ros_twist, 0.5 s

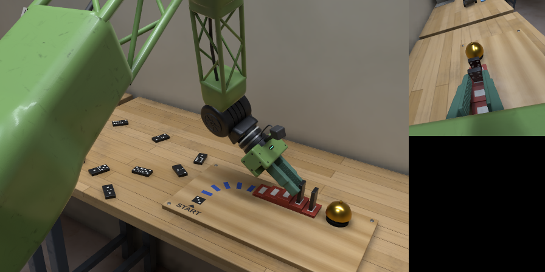R 725 -422 52, -39 -72 -57, -88 47 1, 23. Base. Camera -51 -256 579, 89 6 -46, 8 -100 2

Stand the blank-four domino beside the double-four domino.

twist: {linear: {x: 0.000, y: 0.000, z: 0.000}, angular: {x: 0.00, y: 0.00, z: 0.00}}
gripper: {position: 0.042}
cmd_vel: {linear: {x: 0.000, y: 0.000}, angular: {z: 0.000}}
